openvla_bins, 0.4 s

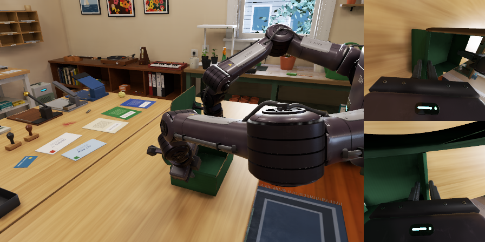R 129 77 1011, 10 80 59, 39 -58 71, 24. L 33 162 811, 26 50 83, 31 -86 41, 14. Base. Camera 1416, -1 -92 -40

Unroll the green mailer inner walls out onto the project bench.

128 128 128 139 130 123 55 128 128 128 128 128 128 23 128 128 128
